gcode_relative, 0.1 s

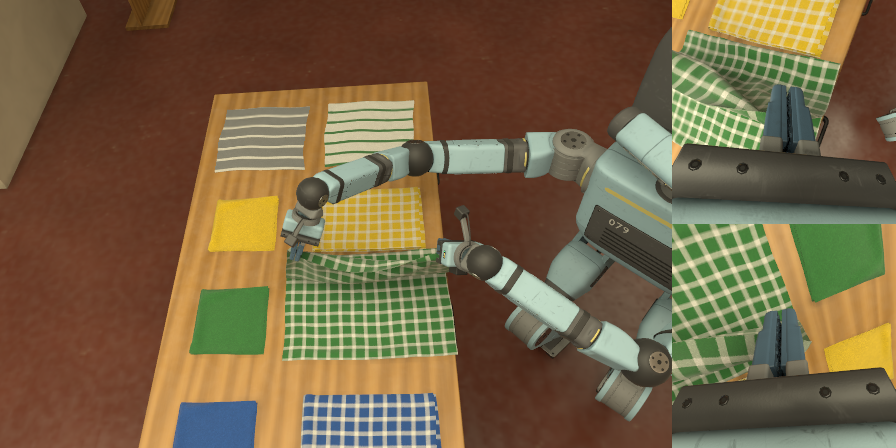R 794 -575 227, 50 3 -86, 55 -78 30, 2. L 537 -321 228, -17 -77 -61, -79 48 -38, 2. Camera 1197 166 1433, -35 -49 -80, -72 69 -10

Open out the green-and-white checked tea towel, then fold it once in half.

T1 G91 G1 X8.7 Y8.1 Z-14.1 A3.0 B-0.7 C0.2 S3.1
T2 G91 G1 X9.4 Y8.9 Z-14.1 A1.2 B1.2 C-0.8 S2.9
